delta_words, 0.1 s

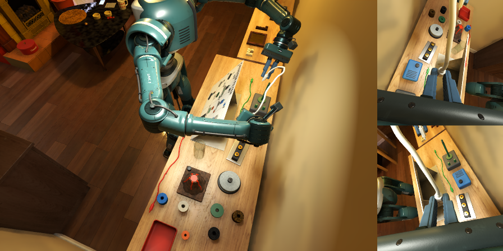R 228 637 435, 19 68 70, 84 26 -47, 13. L 328 637 657, -36 74 -57, -93 -22 29, 13. Base. Camera 996, -1 85 53, 100 1 0

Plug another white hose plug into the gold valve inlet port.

R right 8 down 11 away 3 tipaway 1 cw 1 tipleft 3 close 13 L right 3 down 12 near 11 tipaway 1 ccw 1 tipleft 2 close 7
